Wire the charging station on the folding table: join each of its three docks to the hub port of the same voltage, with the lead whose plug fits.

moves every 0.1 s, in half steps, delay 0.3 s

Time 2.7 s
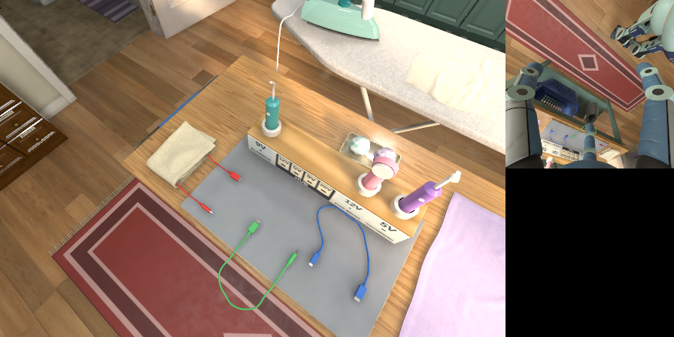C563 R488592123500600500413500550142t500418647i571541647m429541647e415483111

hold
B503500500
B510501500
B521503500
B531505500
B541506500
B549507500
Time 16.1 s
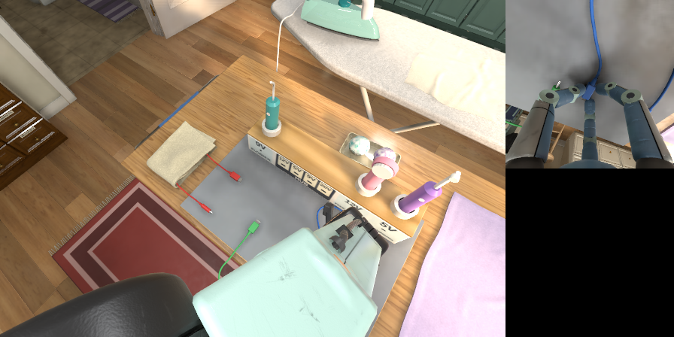C563 R535658271500600500581500441018t500484647i515509646m485510647e489529238

Ri499495499m506491496
hold
hold
hold
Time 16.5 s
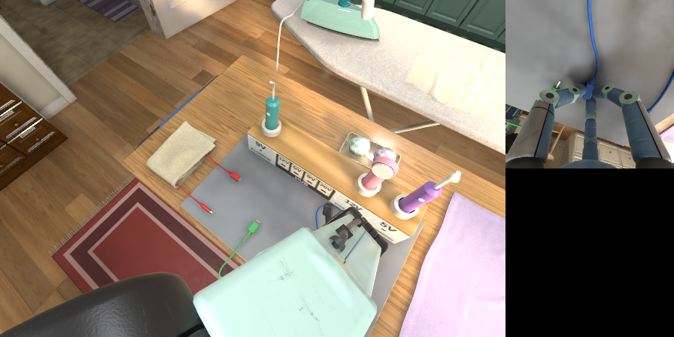C563 R535658271500600500581500441013t500485647i510508644m488510645e489529238

R500492500i499494498m506490495
R500484500498496500500
R500480498498486500500t500512494
R499482496500474500500
R499488492500468500500t500513494i500494499m505490496
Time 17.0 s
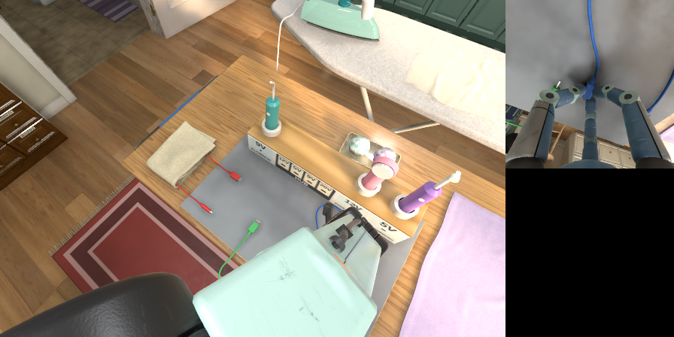C563 R535657271500600500581500441013t500485647i510507644m487509645e488528238

R501494492500466500500
R501498492500464500500
R501498494500464500500
R501498494500464500500
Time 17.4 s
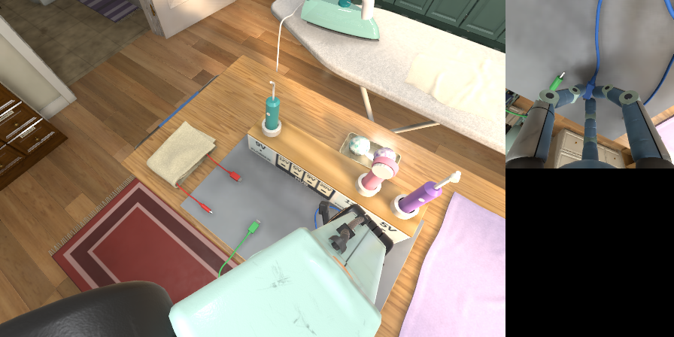C563 R535654270500600500591500458013t500485647i510507645m487509645e487526237

R503498491500464500500t500513493i501494499m505489495
R503498491500464500500
R503498491500462500500
R501498492500462500500
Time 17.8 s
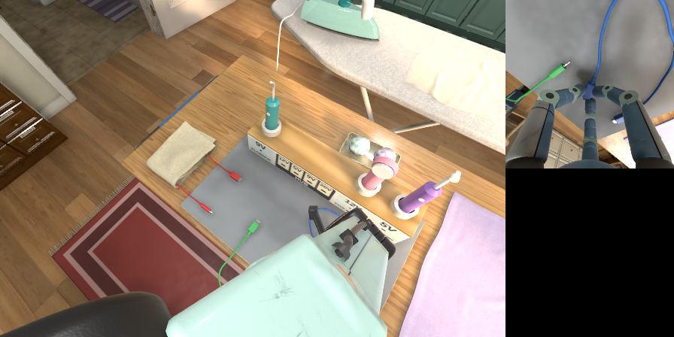C563 R535654268500600500599500484013t500485647i510507645m487509645e488525236

R503498491500464500500
R505498493500464500500
R507498495500464500500
R510500497500464500500
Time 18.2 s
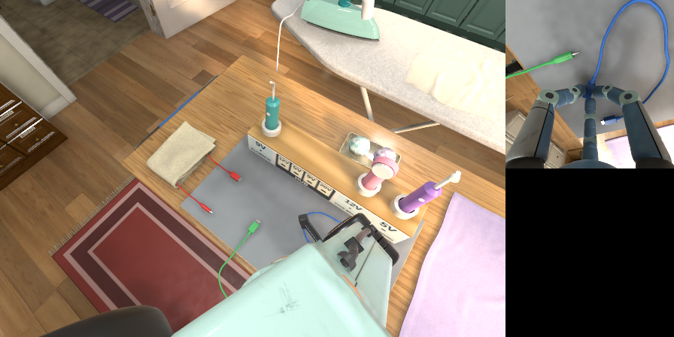C563 R535653267500600500599500512013t500485647i510507645m487508645e488525235

R512500496500464500500
R512500496500464500500
R512500496500464500500
R510500497500464500500
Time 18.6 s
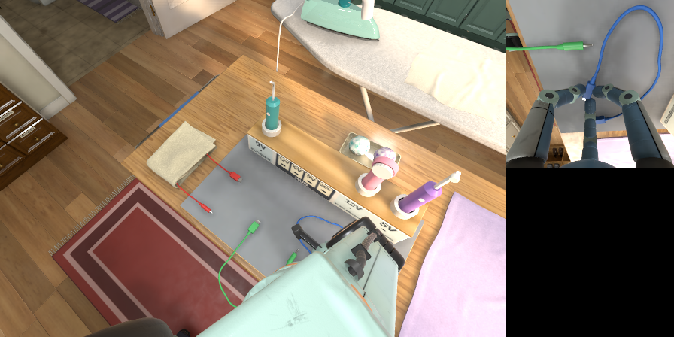C563 R537653265500600500592500538013t500485647i510507645m487508645e489525234

R508500497500464500500
R510500497500464500500
R510500497500464500500
R510500498500464500500
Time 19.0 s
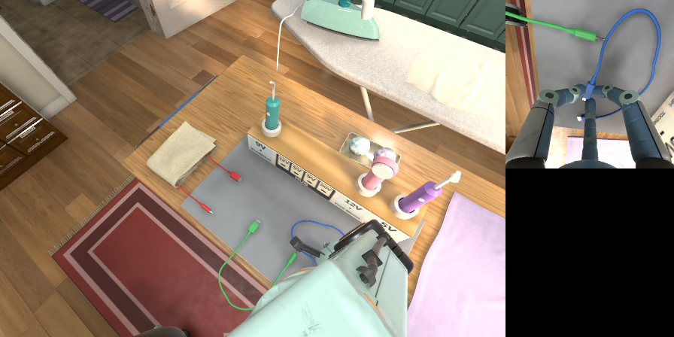C563 R539653265500600500579500562013t500485647i510507645m487508645e490526233

R512502500500462500500
R512502502500464500500
R510502502500464500500
R510500502500464500500
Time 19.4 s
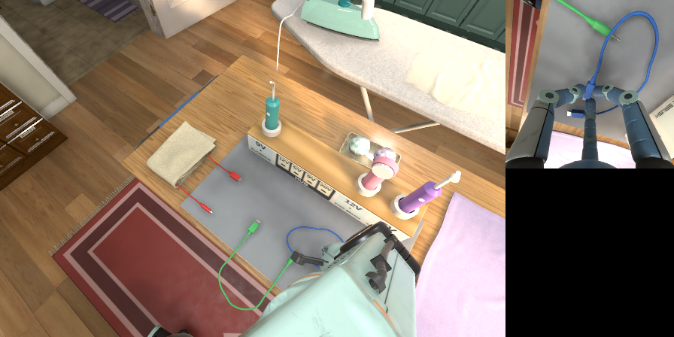C563 R541653264500600500559500581013t500485647i510507645m487508645e491527233

R510500502500464500500
R511500504500464498500t499513493i502494499m505490496
R511502504500464498500
R510502502500464500500
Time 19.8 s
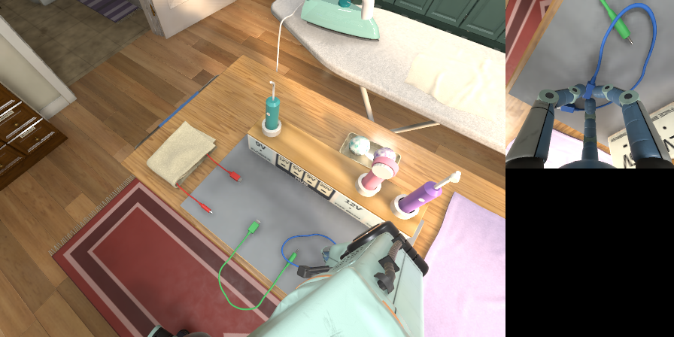C563 R544653265500600500534500594013t500485647i510507645m487508645e492529233

R510502502500464500500
R509502505500464500500
R507502507500464500500
R507502509500462500500
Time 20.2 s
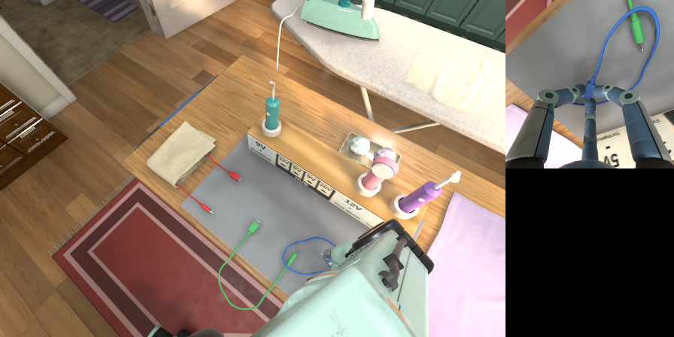C563 R546654265500600500508500600013t500485646i511507644m487509645e493530233

R507504509500462500500
R507504507500464500500
R507502507500464500500
R507504507500464500500
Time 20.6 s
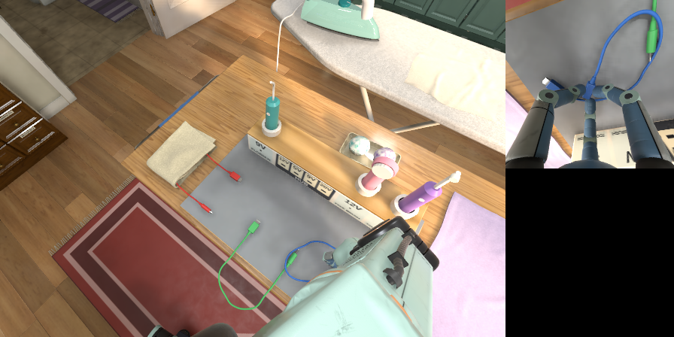C563 R548654267500600500480500598013t500485646i511507644m487509645e494532234

R507504507500464498500
R507504507500464498500
R505504507500466500500
R503502504500480500500
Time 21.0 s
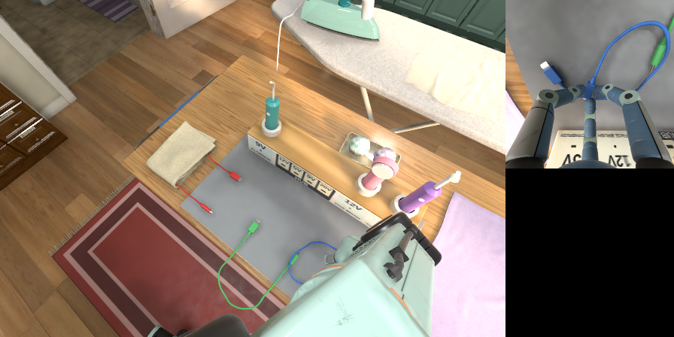C563 R549655268500600500454500589013t500485646i511507644m487509645e494534234

R502500502500494500500
hold
hold
R500500498500500500500
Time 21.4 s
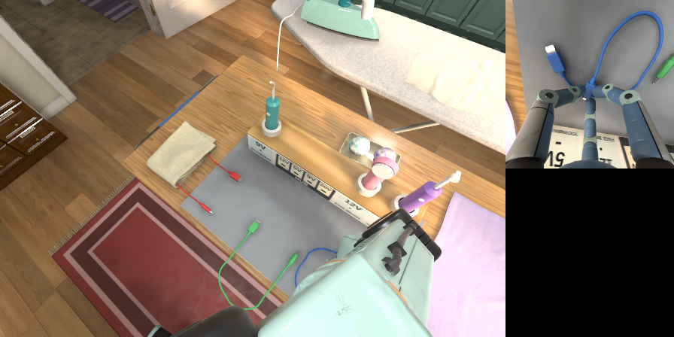C563 R550656270500600500438500578013t500485646i511507644m487509645e494536235

hold
R500500500
hold
hold
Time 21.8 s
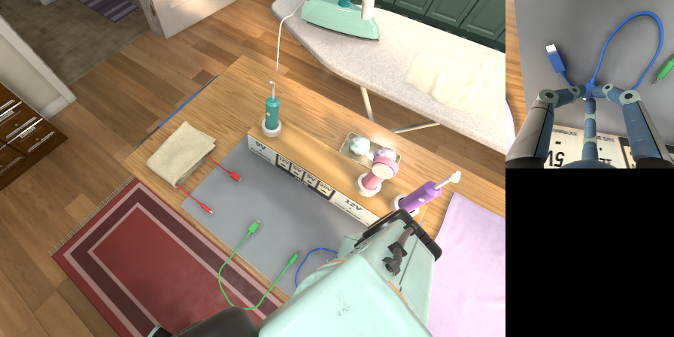C563 R551656269500600500438500578013t500485646i511507644m487509645e495536235

R493500495
R486502490
R484502488
R484502488
R484502488
R486502488
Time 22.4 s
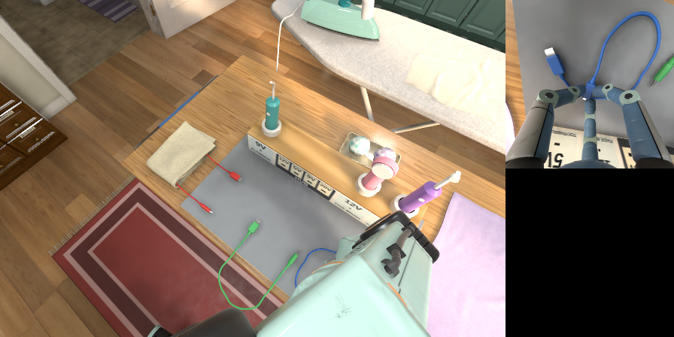C563 R549656268500600500438500578013t500485646i511507644m487509645e494534234

R486502488
R486502488
R486508490
R491512493
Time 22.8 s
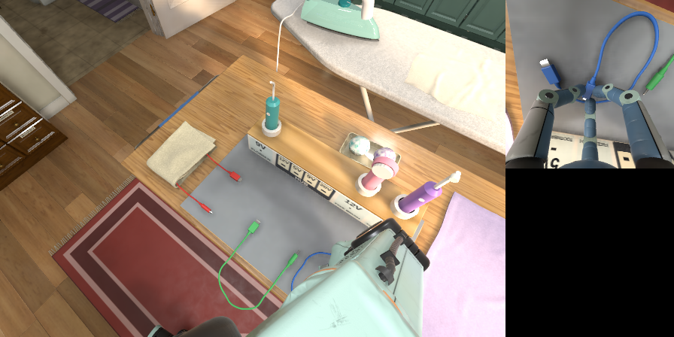C563 R545656266500600500438500578013t500485646i511507644m487509645e493531234

R497510496
hold
hold
hold
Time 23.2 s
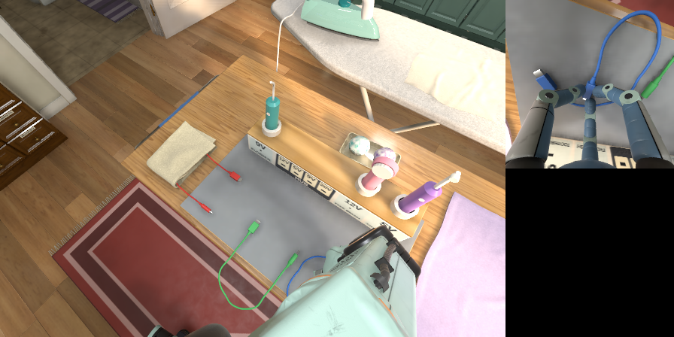C563 R543658264500600500438500578013t500485646i511507644m487509645e493531233

Rt500507497i501497500m503495498
Rt500501500i499500500m501500500
Rt500498500i502501500m498501500
Rt500496500i504502500m496502500
Rt500490499i510504501m491504500
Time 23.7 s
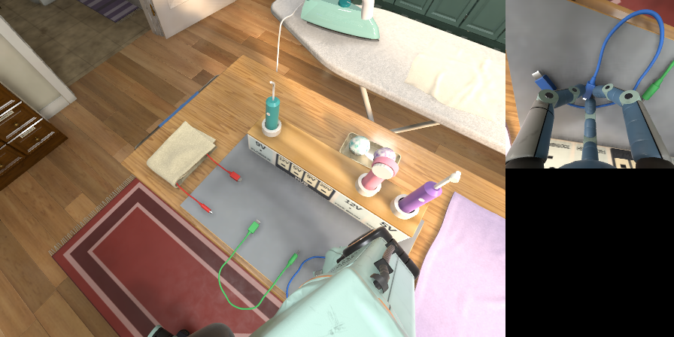C563 R543658264500600500438500578014t500484647i511508645m487509646e493531233

Rt500490499i511505501m491504500
Rt500494500i508503502m494502501
Ri504502501
hold
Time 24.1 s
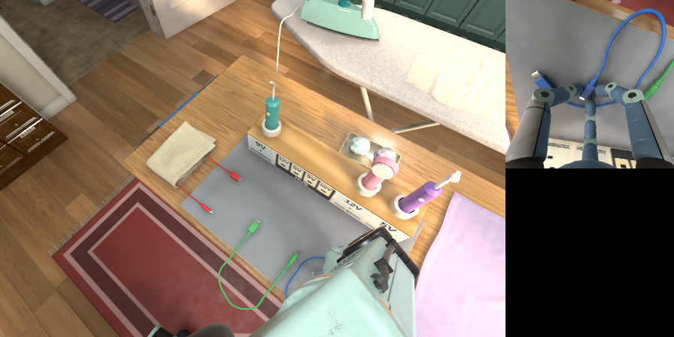C563 R543658264500600500438500578031t500475646i518511645m480513646e493531233

hold
R500490500i501500500
R500480500
R500476500
R500478498500502500500m499500500
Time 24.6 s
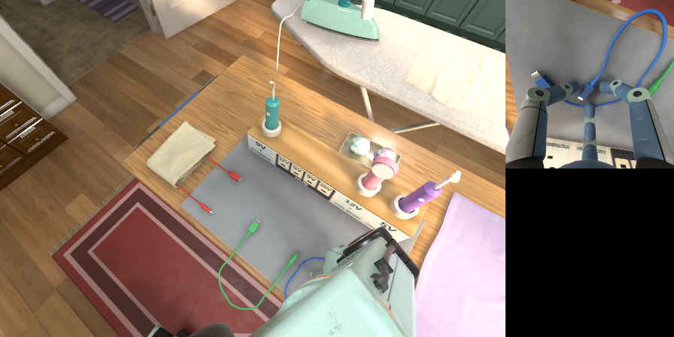C563 R543658264500600500438500578037t500473647i522513646m477513646e493531233

R502484498500516500500
R506490497500530500500t500499500i501501500
R508492497500534500500
R509492495500536500500m499501500
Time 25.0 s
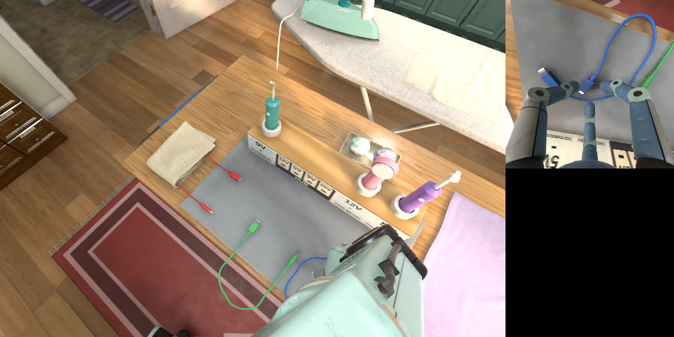C563 R543653263500600500442500581037t500473647i523513646m477513646e491527232

R509492495500538500500
R507494495500538500500
R510496497500536500500
R510498497500536500500
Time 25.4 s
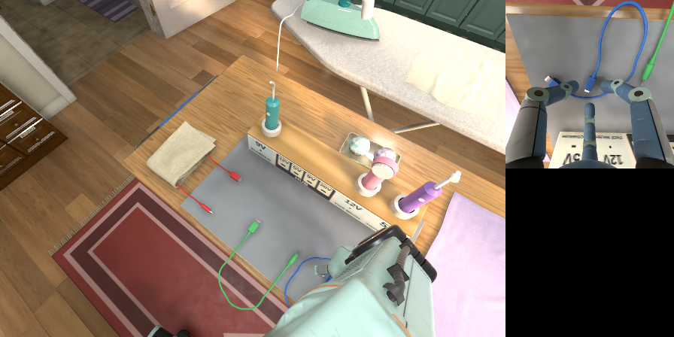C563 R545651262500600500466500594040t500472647i524514646m476514647e492527231

R509502495500538500500
R509502493500536500500t500499500i501500500
R509500493500536500500
R509500495500536500500
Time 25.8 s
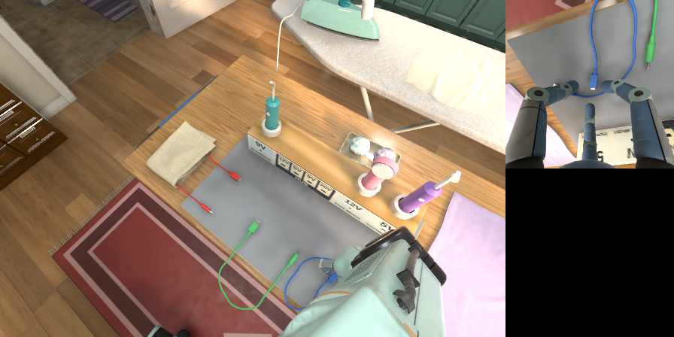C563 R547651261501600500493500600040t500472647i524514646m476514647e492527231

R511502494500536500500
R511502494500536500500
R509500495500538500500
R509500495500538500500
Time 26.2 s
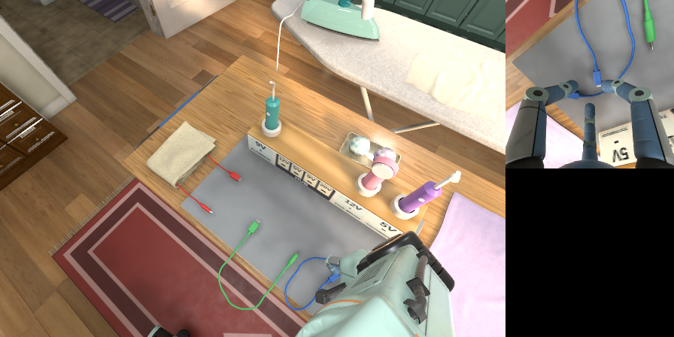C563 R549651260500600500520500598041t500471647i525514646m476514647e494528230

R509502495500536500500
R509502493500536500500
R509500493500536500500
R509500495500536500500
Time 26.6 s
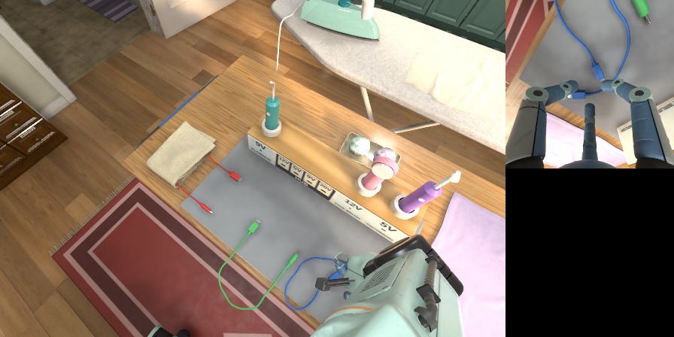C563 R551651259500600500547500588041t500471647i525514646m476514647e495529229

R509500495500536500500
R509500493500536500500
R511500494500536500500
R511500494500538500500t500499500i501501500m499500500
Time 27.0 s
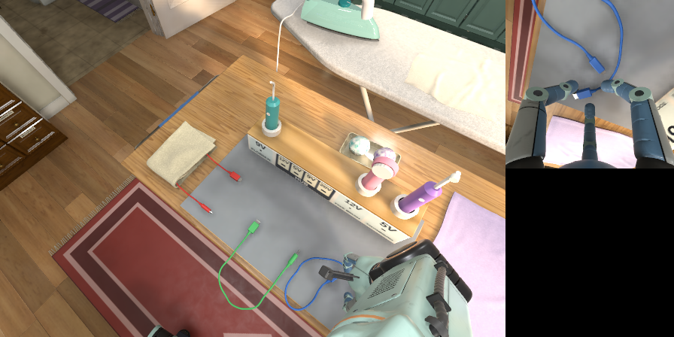C563 R553651257500600500569500573041t500471647i525514646m476514647e496530228

R509502495500536500500
R507502495500536500500
R509502493500536500500
R511500492500536500500
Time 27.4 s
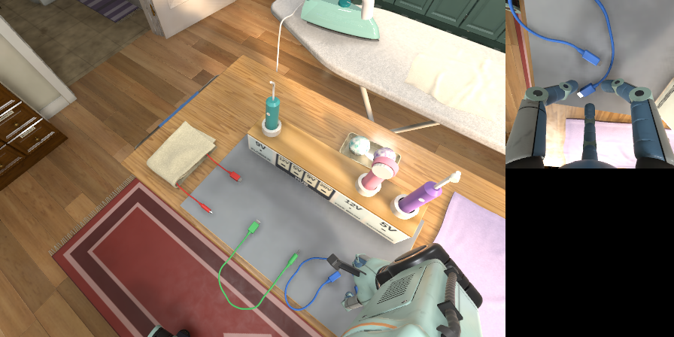C563 R555651256500600500586500551042t500471647i525514646m475514647e497531227

R509500495500536500500
R509502495500536498500
R507506495500536498500
R504508497500538500500
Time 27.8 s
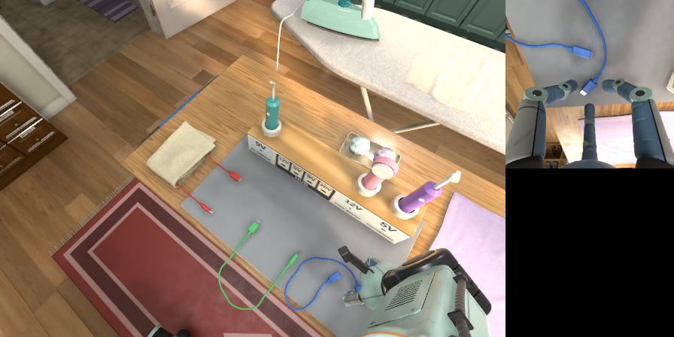C563 R557652255500600500597500525043t500471647i526515647m475514647e498532227

R500508500500538500500
R500508500500534500500
R498506500500520500500
hold
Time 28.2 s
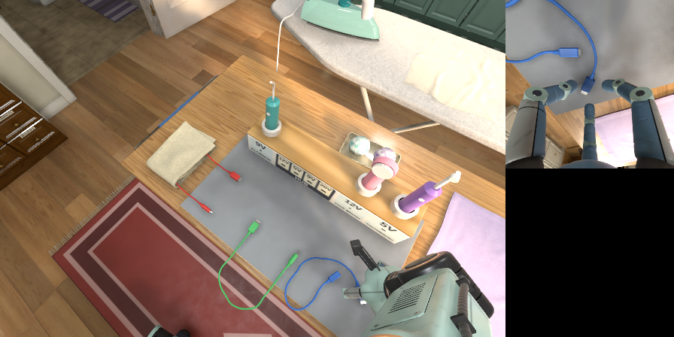C563 R558653254500600499600500497043t500471647i526515647m475514647e498534226

hold
R500500500500500500500
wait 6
R502504500500490500500
R502508502502480500500
R502510502502476500500
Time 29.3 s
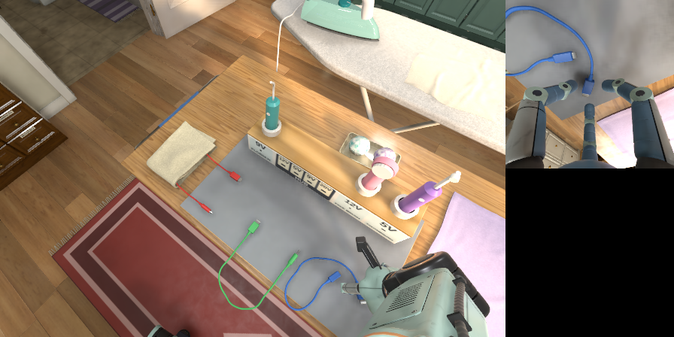C563 R558654254500600499599500488043t500471647i526515647m475514647e499534227

R502510500500476500500
R502510500500478500500
R500508500500484500500
R500508500500492500500
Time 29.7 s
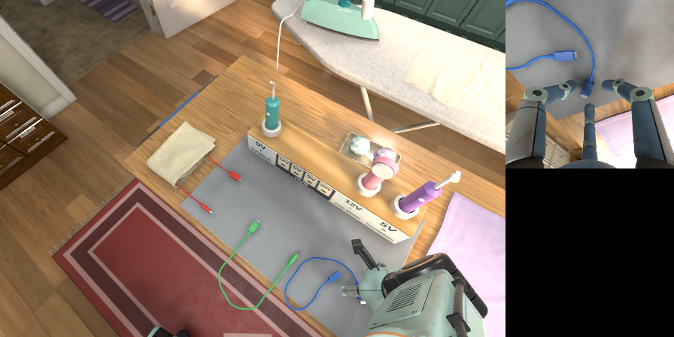C563 R559656254500600500600500502043t500471647i526515647m475514647e499536227

R500510500
R500508500
R500506500
hold
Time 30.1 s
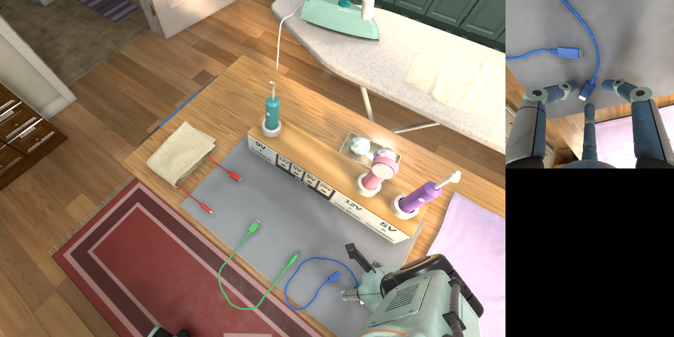C563 R559657254500600500599500512043t500471647i526515647m475514647e500537227

R500502500
R500500500m500501500
hold
hold
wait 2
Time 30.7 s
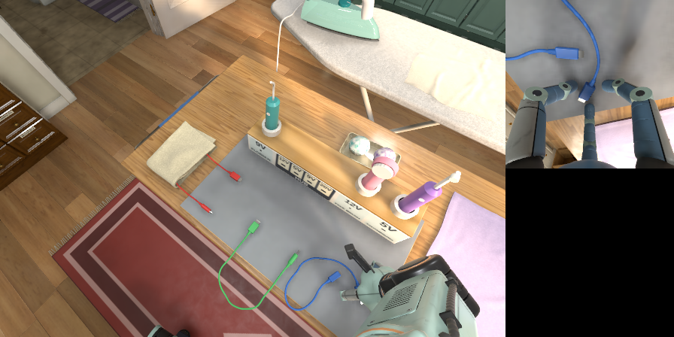C563 R559658254500600500599500512043t500470647i526515646m475515646e500537227

hold
Rt500505500i496498500m504497500
hold
Rt500505500i496498500
Rt500505500i496498500m504498500
Rt500505500i496498500m504498500
Rt500505500i496498500m504498500
Rt500505500i496497500m504498500
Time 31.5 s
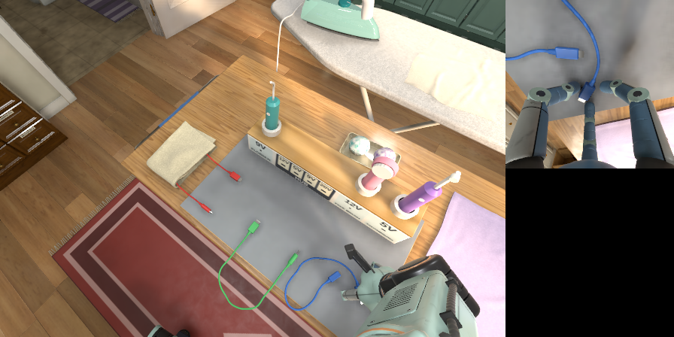C563 R559658254500600500599500512034t500476647i522513646m479512646e500537227

Rt500503500i496497500m504497500
Rt500500499i496497500m500499500
Rt500504498i497498498m504498498
Rt500509496i492495495m510494495
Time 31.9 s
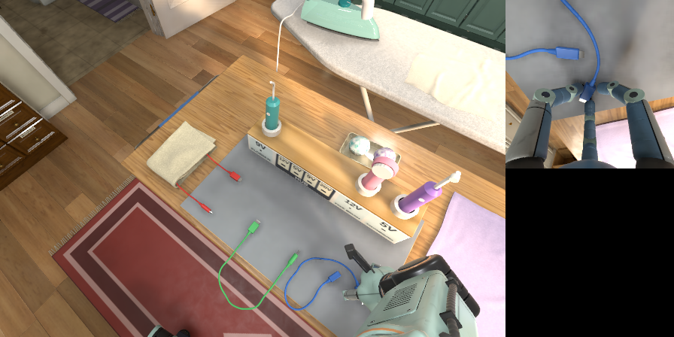C563 R559658254500600500599500512025t500481647i518510647m482511647e500537227

Rt500515494i487493493m515491492
Rt500515493i488492493m515489491
Ri492492495m512488492
Rt500515493i496492497m510487493
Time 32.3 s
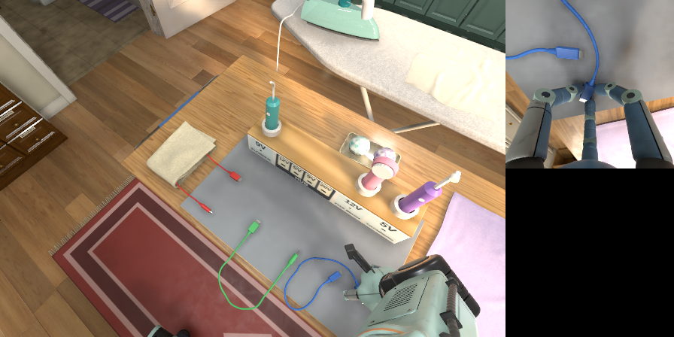C563 R559658254500600500599500512019t500481647i513509645m485511646e500537227

Rt500514493i498492497m509487493
Rm509486493
hold
Ri498491497m508486493
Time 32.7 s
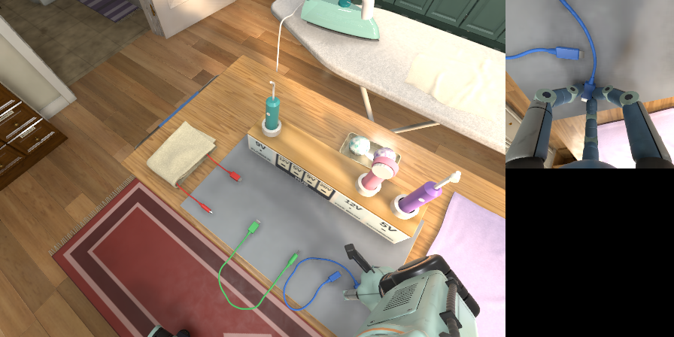C563 R559658254500600500599500512015t500482647i509508643m488511645e500537227

R500496500
R500488500500498500500t500515493i499492498
R500482502500490500500m507486493
R503482504500480500500
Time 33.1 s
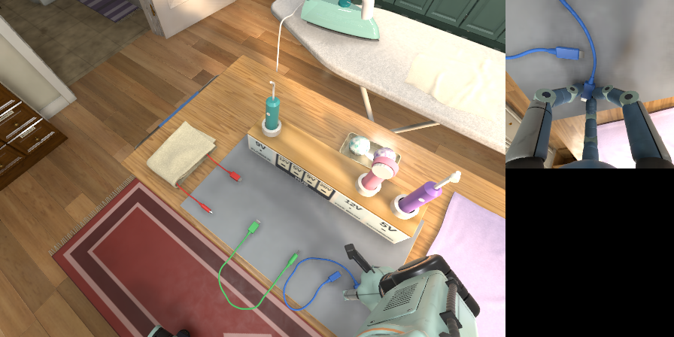C563 R559658254500600500599500512015t500481647i509507643m488510645e500537227

R503486510500472500500t500516493i500492499
R504490514500468500500
R503494518500466500500i501492499m506485494
R503496518500466500500
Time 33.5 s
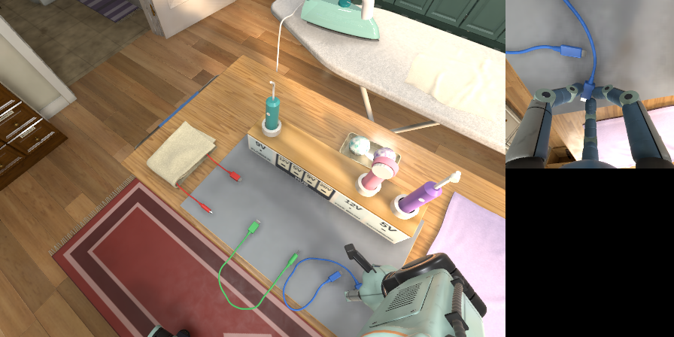C563 R559655255500600500597500522015t500481647i509507643m488509645e499535227

R503496518500466500500
R505496517500466500500
R505498517500468500500t499517492i502492499m506487494
R505498517500468500500
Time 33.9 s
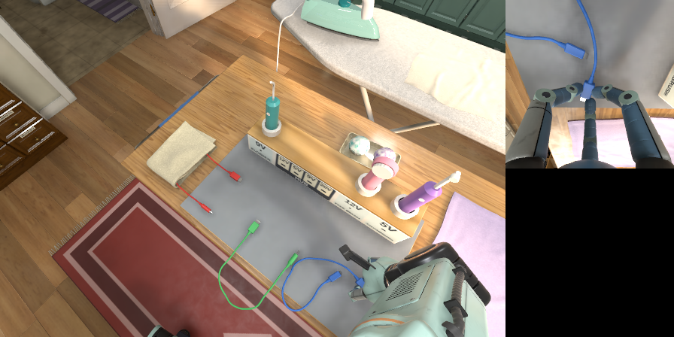C563 R560653258500600500589500546015t500480647i509507644m487508645e499536229

R501498518500466500500
R497498521500466500500
R495498523500466500500
R495498523500468500500
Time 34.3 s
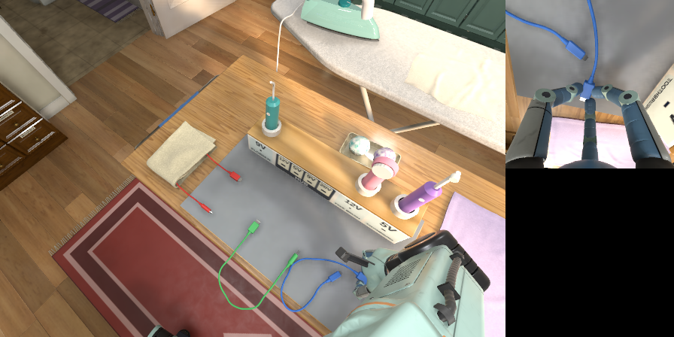C563 R561653262500600500575500567015t500480647i510506644m487508645e499538230

R495500523500468500500
R495500521500466500500t499518491
R495500523500466500500
R493500523500466500500
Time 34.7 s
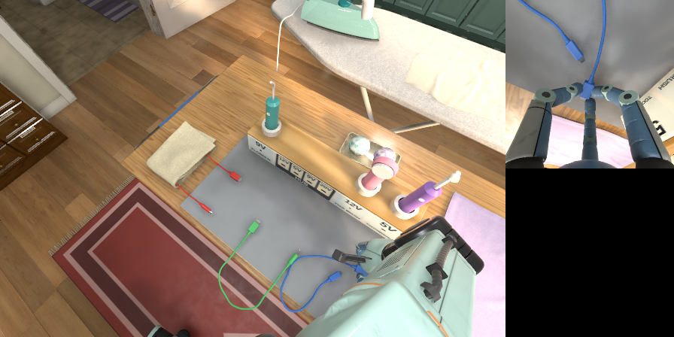C563 R560652267500600500556500583015t500480647i510506644m487508645e498540233

R493500521500468500500
R493500521500468500500
R491500524500466500500
R487502524500466500500
